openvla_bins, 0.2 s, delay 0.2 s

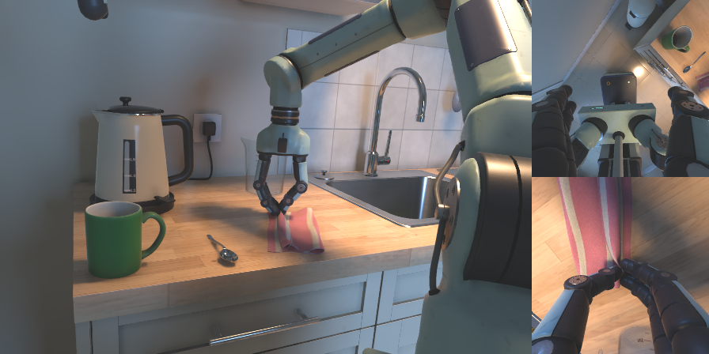R 29 59 901, -6 97 22, -99 -9 11, 0, tips 0 -8 178, 15 9 179, -15 10 178. L -188 -144 282, -6 97 23, 35 -19 92, 152, tips 0 92 177, 15 -91 178, -15 -91 178. Camera 290, 6 -97 -23

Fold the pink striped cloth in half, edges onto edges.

128 128 128 128 128 128 0 128 134 125 128 124 126 128 125 126 128 128 128 128 128 128 255 128 128 128 128 128 128 128 128 128
